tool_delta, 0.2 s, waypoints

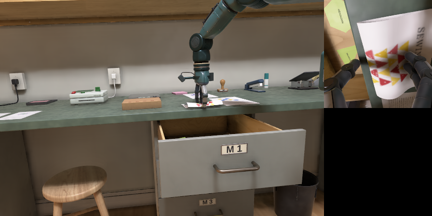R 150 134 776, 1 100 2, -4 -2 100, 68, tips 0 -35 122, 10 47 123, -10 47 123. Camera 336, -1 18 98, 100 5 0

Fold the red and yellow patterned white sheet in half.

R500501498504500499501t500500500i500500500m500500500
